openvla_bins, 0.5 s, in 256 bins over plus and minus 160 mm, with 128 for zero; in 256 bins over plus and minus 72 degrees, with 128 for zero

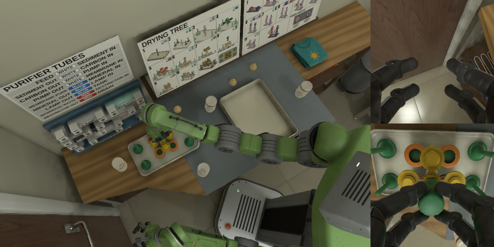R -111 49 1224, 1 33 95, 85 -50 17, 6, tips 19 -12 146, 18 10 146, -18 9 145, -18 -11 146. L -190 472 1123, -64 32 70, -11 -94 33, 32, tips 18 24 147, 18 -24 147, -18 -24 146, -18 24 146. Base. Camera 1397, -1 -33 -95

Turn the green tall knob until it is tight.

128 128 128 128 160 220 0 128 138 121 128 114 116 128 114 117 128 143 116 128 128 128 128 128 128 66 128 128 128 128 128 128 128 128 128 128 128 128 128 128 128
